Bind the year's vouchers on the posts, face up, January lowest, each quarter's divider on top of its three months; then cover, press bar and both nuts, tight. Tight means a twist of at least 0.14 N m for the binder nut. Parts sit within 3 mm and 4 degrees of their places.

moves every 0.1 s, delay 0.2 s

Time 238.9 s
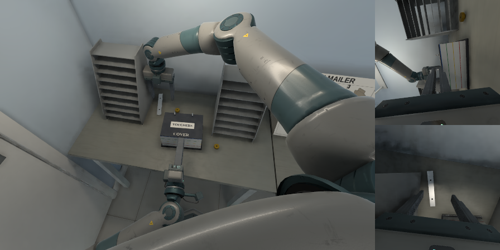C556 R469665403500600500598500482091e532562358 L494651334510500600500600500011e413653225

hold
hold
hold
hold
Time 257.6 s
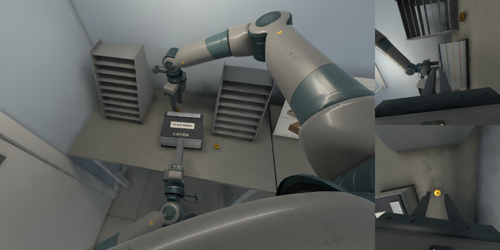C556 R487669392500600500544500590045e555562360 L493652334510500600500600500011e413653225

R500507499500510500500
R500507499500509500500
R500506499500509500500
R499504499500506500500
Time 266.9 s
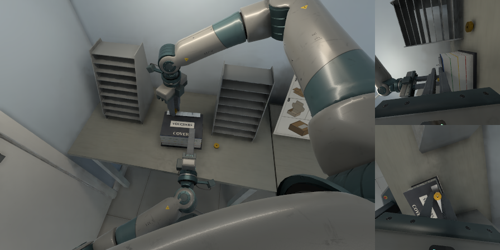C556 R486650369500600500559500581024e562547362 L505651344510499600500600501010e425654235

hold
R501504500500508500505
R501503499500516500500
R500502499500527500500
R500501499500534500500
R500500499500538500500
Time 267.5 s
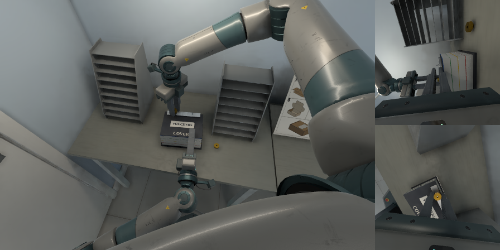C556 R486651368500600500565500576024e562547361 L505651344510499600500600501010e425654235

R500500499500540500500
R500500499500540500500e498500500
R500500499500540500500
R500500499500540500500
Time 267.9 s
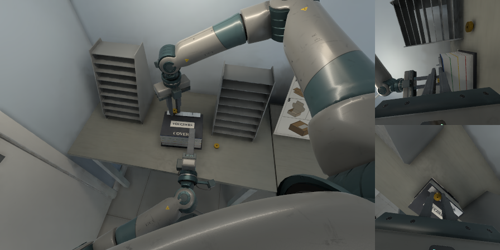C556 R486651368500600500591500542023e563548361 L505651344510499600500600501010e425654234

R500500499500540500500
R500500500500540500500
R500500500500540500500
R500500500500540500500e498500500
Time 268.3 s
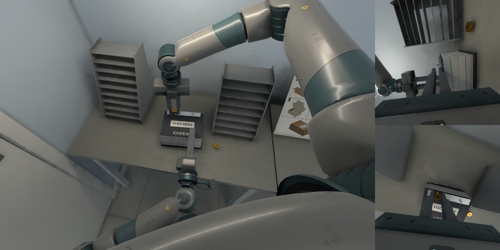C556 R486650368500600500599500488023e563547361 L505650344510499600500600501010e425654234

R500500500500540500500 Le499497500
R500500500500540500500
R500500500500540500500
R500500500500540500500
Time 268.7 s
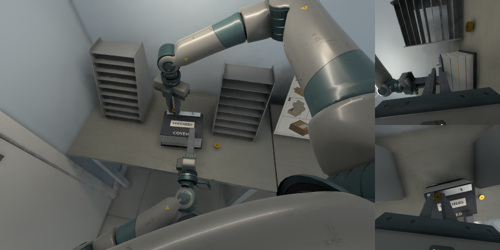C556 R485650368500600500585500448023e562547361 L505650344510499600500600501010e425654234

R500500500500540500500
R500500500500540500500
R501500500500540500500
R501500500500540500500
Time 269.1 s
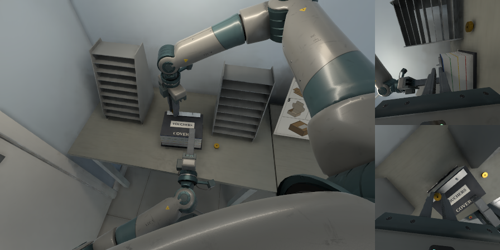C556 R485651368500600500551500414023e562548361 L505651344510499600500600501010e425654234

R501500500500537500500e499501500
R501500500500526500500
hold
hold
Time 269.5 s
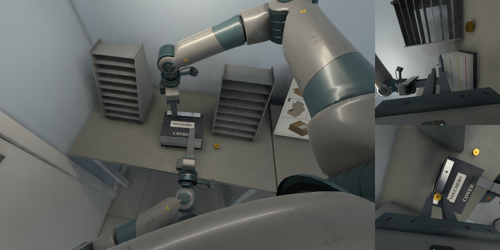C556 R485651368500600500505500400023e563549361 L505651344510499600500600501010e425654234

hold
hold
R501500500500518500500
R501500500500536500500
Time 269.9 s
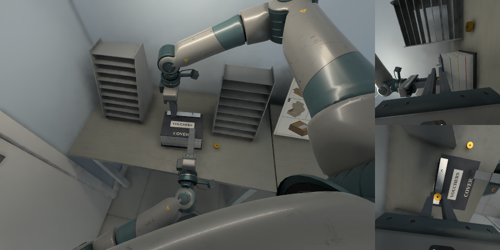C556 R485651368500600500493500400023e563549361 L505651344510499600500600501010e425654234

R501500500500550500500
R501500500500553500500e499501500
R501500500500553499500
R501500500500553499500
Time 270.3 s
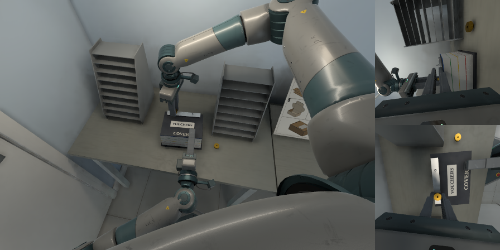C556 R485651368499600500460500408023e563550361 L505651344510499600500600501010e425654234

R501500499500553500500
R501500499500554500500e500502500
R501500499500554500500
R501500499500554499500
